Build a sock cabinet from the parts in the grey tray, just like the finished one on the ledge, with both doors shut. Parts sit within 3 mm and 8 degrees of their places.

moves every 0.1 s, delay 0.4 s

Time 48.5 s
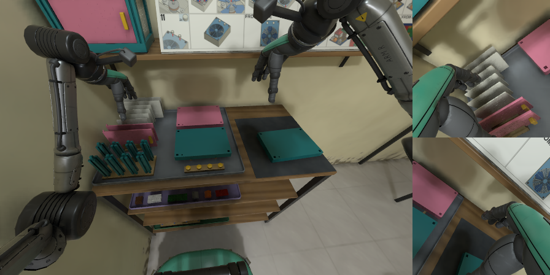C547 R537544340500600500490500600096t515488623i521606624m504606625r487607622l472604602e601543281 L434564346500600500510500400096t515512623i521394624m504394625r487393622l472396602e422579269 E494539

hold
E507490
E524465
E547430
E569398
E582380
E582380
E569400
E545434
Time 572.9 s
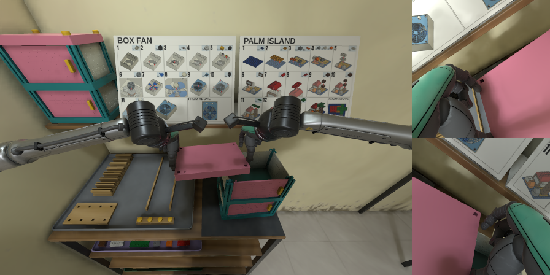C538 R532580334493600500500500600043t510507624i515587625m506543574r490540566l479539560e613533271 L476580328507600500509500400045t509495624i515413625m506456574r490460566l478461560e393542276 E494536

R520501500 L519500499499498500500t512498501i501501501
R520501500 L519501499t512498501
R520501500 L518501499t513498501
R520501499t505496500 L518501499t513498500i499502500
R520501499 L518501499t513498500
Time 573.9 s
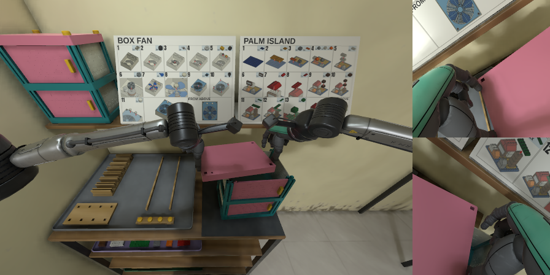C538 R552581334494600500499500600043t518507625i515587625m506543574r490540566l479539560e621534253 L492580327507600501509501400045t516494624i516412626m506456574r490460566l478461560e408543286 E494536

R518501500t501497500 L516502499t506497500
R517501501 L515503499i500504500
R515502500 L514504499
R512502500t500499500 L512503500499499499500t503498500i501503500
R509502500500500500500t497502500 L511503500t495501500i502500500
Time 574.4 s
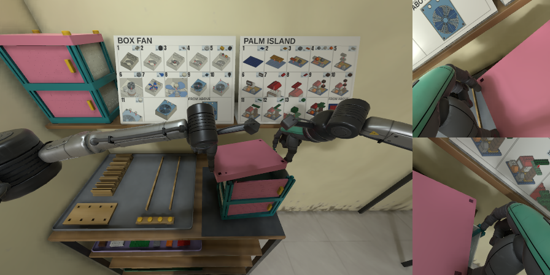C538 R562581334493600500499500600045t518505624i515587625m506543574r490540566l479539560e623534245 L501580326506600501510500400045t519494625i514412625m506456574r490460566l478461560e416543289 E494536

Rt496503500 L510504500t495502500
R501501500 L509505500t495502500i502499500
R499501500 L507505500t496502500
Lt497503500
Lt498503500
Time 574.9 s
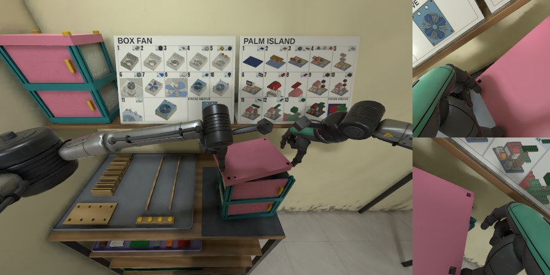C538 R568582334493600500499500600046t517504624i515587625m506543574r490540566l479539560e624534242 L507580327507600501511500401041t520492624i514414625m506456574r490460566l478461560e422544291 E494536

L500506500t500504500
Li501499501
L500506500t501504500
Lt501504500
L500505500t501503500i501499500
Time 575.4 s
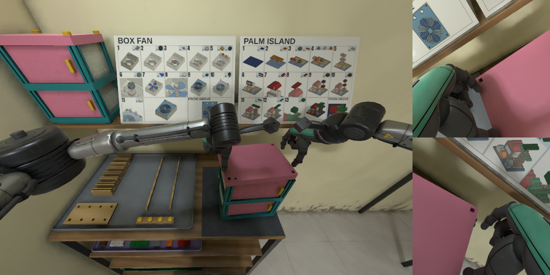C538 R568582334493600500499500600045t515506624i515587625m506543574r490540566l479539560e624534242 L509580327508600500511500401042t513492624i515414625m506456574r490460566l478461560e424543291 E494536

L500504500
L500503500
L500501500t502502500
L499500500
L497498500
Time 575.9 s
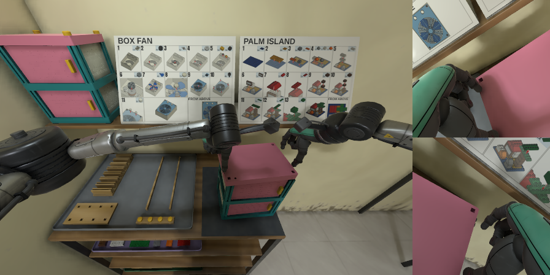C538 R567582334493600500499500600045t515506624i515587625m506543574r490540566l479539560e624534242 L509580327508600501511500401044t514494624i515413626m506456574r490460566l478461560e424543292 E494536

L494498500t500499500
L492498499t499498500i499501500
L491500499
L491501499
hold
